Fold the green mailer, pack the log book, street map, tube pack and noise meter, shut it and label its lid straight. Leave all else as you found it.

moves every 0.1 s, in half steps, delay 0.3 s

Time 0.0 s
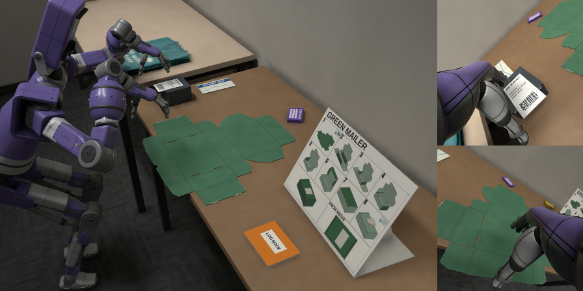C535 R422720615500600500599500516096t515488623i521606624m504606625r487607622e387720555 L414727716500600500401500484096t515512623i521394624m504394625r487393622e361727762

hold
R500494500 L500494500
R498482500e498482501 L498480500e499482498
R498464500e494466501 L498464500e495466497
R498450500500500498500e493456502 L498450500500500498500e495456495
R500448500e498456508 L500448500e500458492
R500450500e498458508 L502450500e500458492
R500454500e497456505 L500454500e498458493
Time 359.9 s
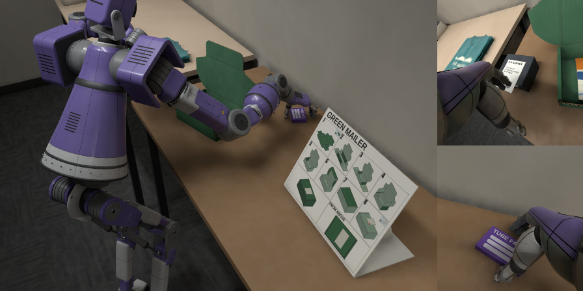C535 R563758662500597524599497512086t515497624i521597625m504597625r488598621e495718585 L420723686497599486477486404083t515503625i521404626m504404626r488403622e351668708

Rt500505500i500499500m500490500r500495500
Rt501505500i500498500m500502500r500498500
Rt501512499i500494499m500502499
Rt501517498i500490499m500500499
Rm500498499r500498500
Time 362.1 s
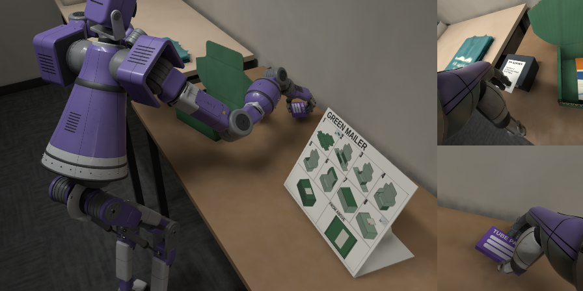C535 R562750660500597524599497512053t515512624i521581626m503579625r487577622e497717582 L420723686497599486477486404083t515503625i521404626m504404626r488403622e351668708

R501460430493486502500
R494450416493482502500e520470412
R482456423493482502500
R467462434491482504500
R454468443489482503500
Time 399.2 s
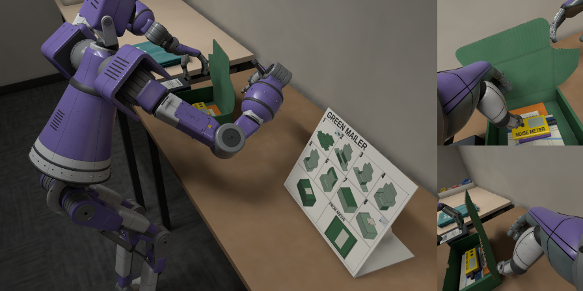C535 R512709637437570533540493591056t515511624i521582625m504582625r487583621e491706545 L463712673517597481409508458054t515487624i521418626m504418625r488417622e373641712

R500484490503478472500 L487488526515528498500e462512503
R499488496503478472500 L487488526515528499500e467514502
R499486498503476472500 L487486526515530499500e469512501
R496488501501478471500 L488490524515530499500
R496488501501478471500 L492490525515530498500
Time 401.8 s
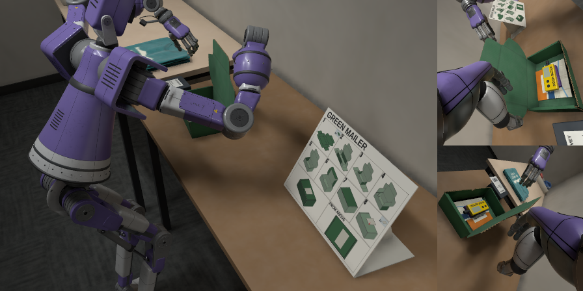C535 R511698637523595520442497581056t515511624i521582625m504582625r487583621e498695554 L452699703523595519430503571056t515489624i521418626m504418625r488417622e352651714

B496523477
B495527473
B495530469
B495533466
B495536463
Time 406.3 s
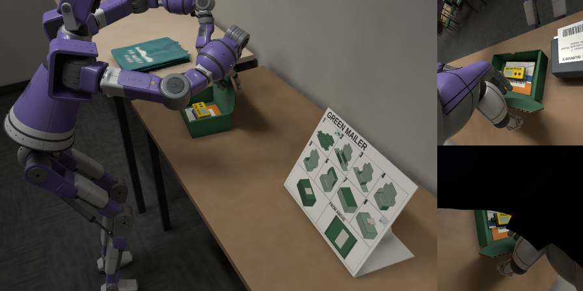C535 R495713643532594509417523551056t515511624i521582625m504582625r487583621e452682583 L476713709532594509543477587056t515489624i521418626m504418625r488417622e404656741

R485494501510534511500 L489492493487466503500e474494522
R485494501510536511500 L490492491487464503500e474496522
R487494503510536511500t500500501 L490492489487462503500e474498522
R485496502508534510500 L490496489486464505500e477498519
R489496501505522505500 L495496495491478502500t501499500r499501500
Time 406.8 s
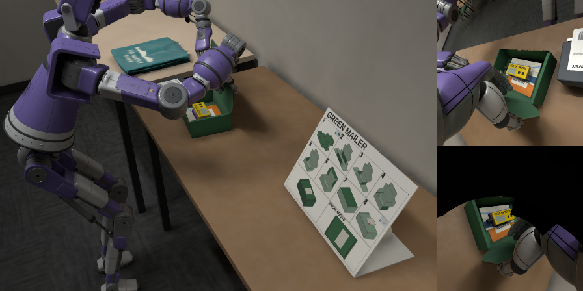C535 R492716643529595508428516568056t515511624i521582625m504582625r487583621e449688578 L474716708529595509525484595056t515489624i521418626m504418625r488417622e401658745

L500496498t502498500
R501502502502502500500t502503500i500498500m500499500r500495500 Lt503498500r498501500
Rt502508500i500496500m500498500r500493500
Rt502513499i500493499m500496499 Lr498502500
Rt502512499r499495500 Lt504498500
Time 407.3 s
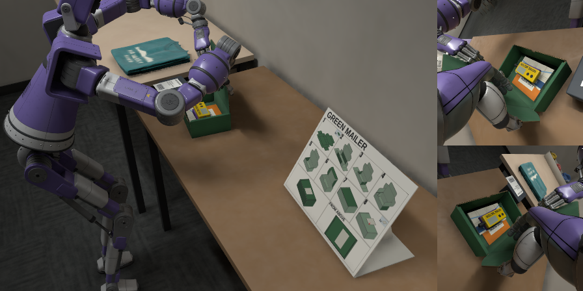C535 R490715643525596507442509581058t513509625i521582625m504582625r488583621e447691573 L472715707525597507506491599057t513490624i521418626m504418625r489416622e396657748

R500500500i500496500m500496500r499494500
Rt501505499r499493500 Lr498501499
Rt501502500i500500501
Rt501500500i500501500
R500500500i500502500m500501500 Lt503498501
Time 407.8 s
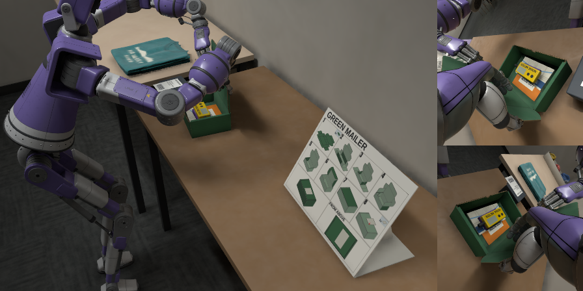C535 R490715643525596508442509581045t514516624i521575625m504578625r488579622e447691573 L472715707525597507506491599056t515489624i521418626m504418625r488417622e396657748

R497500503501510502500t501500500 L497500495498490501500
R493498511504524507500 L492498490493474502500t503497501
R490496516506534510500t501501500i500501500 L492496484489466503500r500500501
R488494516506536510500t502501500 L494496482488466505500t501498500i500501500r500502501
R488494516504532509500 L497496481490468506500t500494500i500503500m500502500r501505500
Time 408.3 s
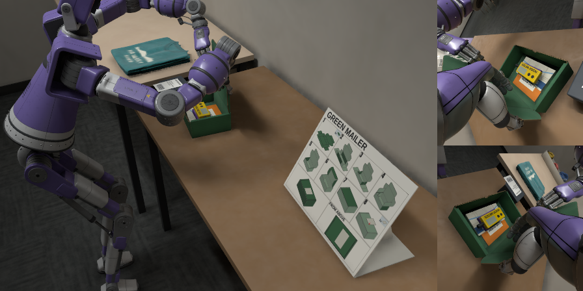C535 R489715644524597507446507584048t513514624i521576625m504577625r488575622e447691573 L472715706524597507502492600057t515490625i521418626m504418625r487418621e396657748

R488494516504530507500 L497496479493470504500t500488499i500506500m500504500
R487494518504528507500 L498496477493472504500t501484498i500508499m500504499e493484502
R487496519504524507500 L499498477493474504500t501488498i500505499e498482500
R488498522503520505500e498502500 L501498478495478503500t500504500i500494500m500497500r500494500
R490500522501518504500 L501498478497484503500t499508501
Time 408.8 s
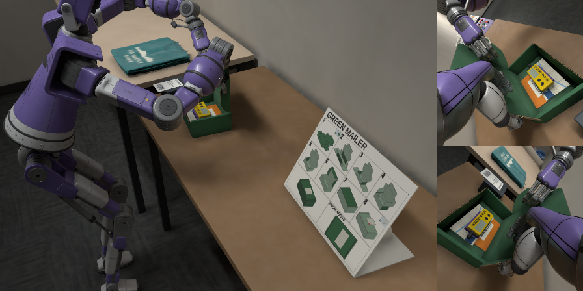C535 R486714647518598505469501595051t514511624i521577625m504577625r488571622e445694571 L470714702518598505476499597053t515489625i521420626m504419625r488422621e392656751

R493500521501514504500 L501496478497488503500t499508500
R492502523501510504500 L503500478497490503500
R494500517 L503500486t501498500
R496500507500502502500 L502500492t502496500
Lt503494500
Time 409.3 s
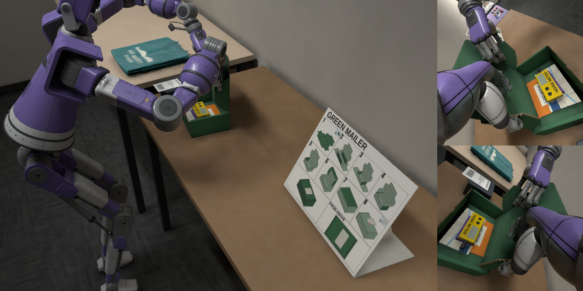C535 R483714653514599504488497599051t513511624i521577625m504577625r488571621e445694571 L470713696513599504458502591060t513494624i521418625m504418625r488417621e392652750

Lt503493500
Lt504493500
Lt504493500r500499501
Lt503493500
Lt503493500
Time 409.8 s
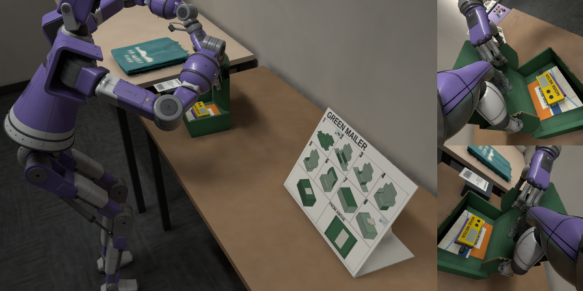C535 R483714654513599504490497599051t513511624i521577625m504577625r488571622e445695572 L471713694513599504456502590059t514493624i521418625m504418625r488417621e393651750

Lr499500500
Lt502494500
hold
hold
hold
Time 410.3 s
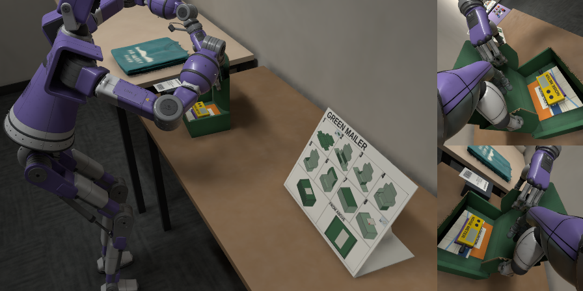C535 R483714654513599504490497599051t513511624i521577625m504577625r488571622e445695572 L471713694513599504456503590056t516489624i521418625m504418625r488417622e393651750

R500502492498494500500t502505500 L495500513500502500500t500498500i500504500m500504500r500505500
R500502482498490500500t502510500i500497500m500498500 L487500526500506500500t500499500i500505500m500505500
R499500477500490500500t502514499i500494499m500497499 L485502529502506500500t499500500i500505500r500505500
R501500480500492500500t502515498i500493499m500496499 L486502525502506500500i500505500m500505500r500506500
R500502484498494500500 L489502518i500505500m500505500r500506500
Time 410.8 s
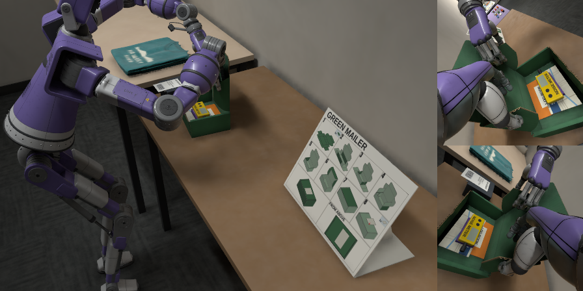C535 R483714653513599504487498599050t514512624i521577625m504577625r487572622e445695572 L470714696513599504458502591052t516488624i521420625m504420625r487419622e392652750

R500502490498496500500t501511499i500494500m500495500r500496500 L492502517500502500500i500505500m500505500r500506500
R499500494t501508499i500494500m500495500r500495500 L496502509500502500500i500505500m500505500r500506500
Rt501508499i500494499m500495500r500495500 Li500505500m500505500r500506500
Rt501508498i500495499m500495500r500495500 Li500505500m500505500r500506500
Rt501508498i500496499m500495499r500495500 Li500505500m500505500r500506500
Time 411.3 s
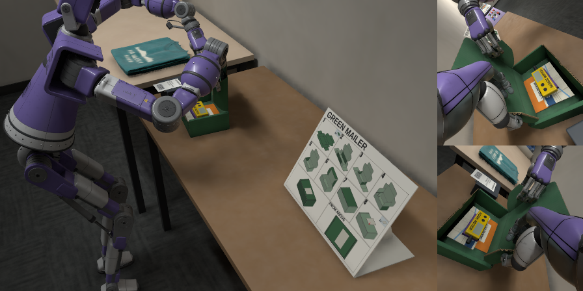C535 R483714649513599504481499598027t515528623i521567624m504571624r487570622e444694570 L467714701513599504461502592045t515488624i521427625m504428625r487428622e388654753

Ri500497500m500496500 Li500505500m500505500r500506500
Rt500506499i500497500m500497500r500497500 Li500505500m500505500r500506499
Rt500506499m500498500r500498500 Li500505500m500505500r500506499
Rt500507499i500497500m500497500r500497500 Li500505500m500505500r500506500
Ri500497500m500497500r500497500 Li500505500m500505500r500505500
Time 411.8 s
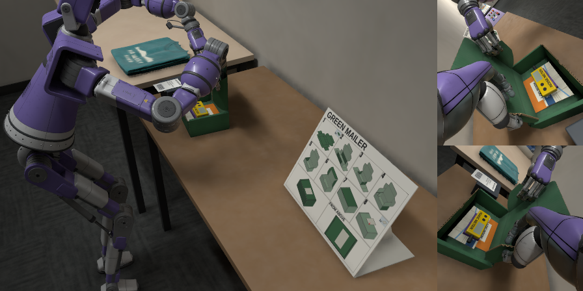C535 R483714649513599504481499598014t516534622i521560624m504564624r487563622e444694569 L467714702513599504462502592038t514489624i521435625m504436625r487438622e388654753

Rt501507499i500497500m500497500r500497500 Li500505500m500505500r500505500
Rt501507498i500497499m500497499r500497500 Li500506500m500505500r500505500
Rt500503499i500499500m500498500r501498499 Li500506500m500505500
Rt500499501i500502501 Li500506500m500505500
Rt499500500i500501501r500498499 Lt501490500i500502499m500500499r500502500
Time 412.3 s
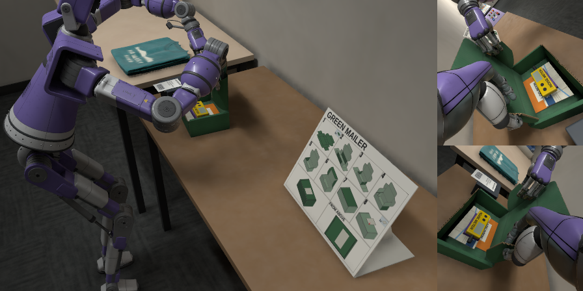C535 R483714649513599504481499598005t516538622i521556624m504560624r487559622e444694569 L467714702513599504462502592030t515489624i521443626m504444625r487446622e388654753

Rt500501500 Lt501485499i500503498m500500499
Rr500499500 Lt501480497i500506496m500501498
hold
Lt500485497i500506497m500506499r500503500
Li500504500
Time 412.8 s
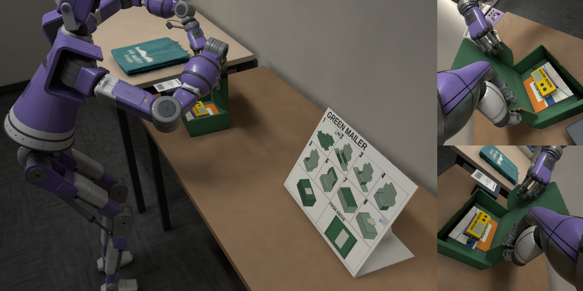C535 R483714649513599504481499598007t515535623i521556624m504558624r487559622e444694569 L467714702513599504462502592015t516480624i520453625m504447624r487450622e388654753

Lm500504500
Lt501490498i499506498m500505500
R497502503 L499500498t501489498
R494502509500500498500 L497500497500500498500t501488498
R489504512502500492500t501504499i500499500m500499500 L493504494504500493500t501487497
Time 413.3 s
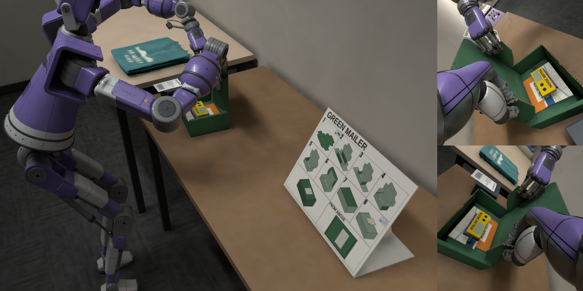C535 R483714649513599504481499598007t515535623i521556624m504558624r488558622e444694569 L467714702513599504462502592000t516470623i521456623m504453623r487452622e388654753

R481508512503500486500t501505499r500499500 L488506491505500487500
R474510506507500481500t501506498i500498499m500499500 L478508488507500481500
R471514499508500477500t501507498i500498499m500499500r500499499 L472512489506500477500t501487496e465492516
R471514493509500473500t501508498i500497499m500498500r500498499 L469514490507500473500e463490516
R471516491509500473500t501508497 L469518490509500473500e466494514
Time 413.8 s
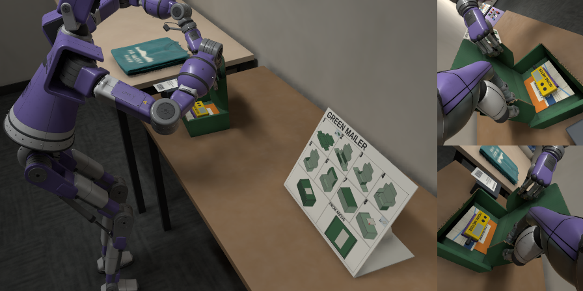C535 R481715651518598505481498598005t515536623i521555624m504557624r488558622e443696568 L466714701518598506462502592000t516470624i521457623m504455624r487453622e386653754

R469518490509500473500i500497499r500499500 L470520488509500473500e468498513
R471520491509498473500t501508498i500496499m500498500 L472522489509500473500e472508512
R479514495507498479500 L479516493505502479500e477514511
hold
R498504501501500496500t501509497i499494498m500498499
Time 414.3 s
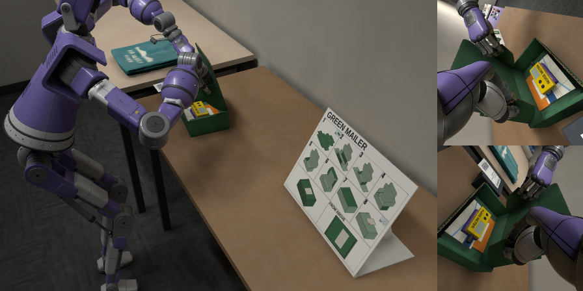C535 R473719649543590513481495598000t515539622i521554624m504555624r488555621e435701557 L458718698543589514462504592000t516470624i521457623m504456624r487453622e377652758

R501504502500500500500
R502502500
Rm500499500
R498508500501500494500t502510497 L496508499503500495500
R488516497504500483500 L486518497506500485500
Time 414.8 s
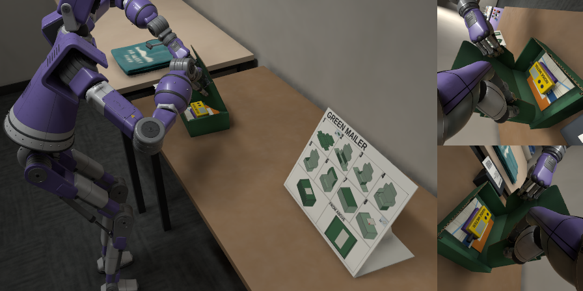C535 R471720649549586515480494598000t515539623i520554624m504553624r488555621e431703553 L456719697549586515463505593000t516470624i521457623m504456624r487453622e374653760

R479524493506500477500 L479526493508500477500
R479526493509500473500i500494498 L479530493509500473500
R481528495509500473500 L481530493507500471500
R481530495509500473500i500493498 L481532495507498471500
R484522496507500479500 L486526499508498477500
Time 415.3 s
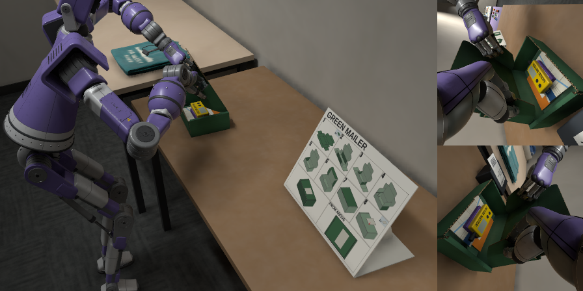C535 R469723648559578518479493598000t515540623i520554624m504553624r488555621e427705549 L454722696559579518464506593000t516470624i521457623m504456624r487453622e370660761

R494512499503500488500
Rt501511496m500498499
Rm500498500
L502504500
L502504500500500500500
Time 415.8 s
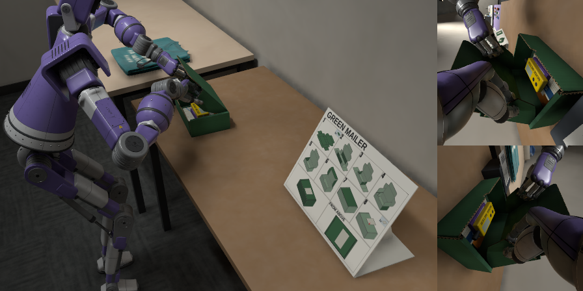C535 R466727647572566522478492597000t515539623i521553624m504553624r488555621e417709543 L450727695572566522465507593000t516470624i521457623m504456624r487453622e364673763

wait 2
R496512499502500492500 L498514501502500490500
R490522498506500483500 L492524498504500483500
R488528497508500477500 L490528498507500479500
R488528497508500477500 L492528498508500477500
R490528498506500477500 L492530500508498475500
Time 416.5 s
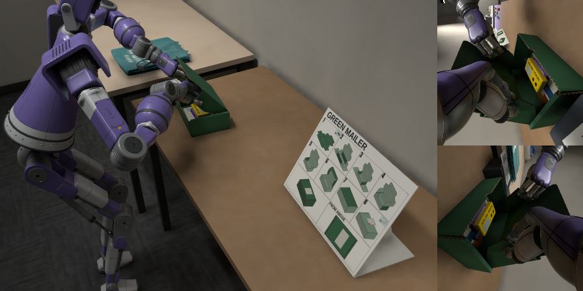C535 R465728647575563523477491597000t515539623i521553625m504552625r488555621e416710543 L450728695575562522465508594000t516470624i521457623m504456624r487453622e363674763

R491526496505500479500 L494528501508498477500
R494518499503500486500 L496520499
R498508500 L500508500501500494500
hold
hold
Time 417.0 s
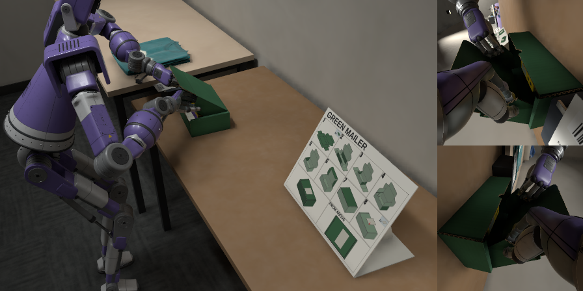C535 R462734646585545527475490596000t515539623i521553625m504552625r488555621e403716541 L448734694585545526467509594000t516470624i521457623m504456624r487453622e358685761

R503500497t501509497i499495498m500499499
R504500493500500500500t500503499i500498499m500499500
R499500489500496500500t500499500i500501500m500501500r500501500
R491498487500492500500t500499500i500502500m500501500r500502500
R479498485500488500500t500499500i500503501m500502500r500503500
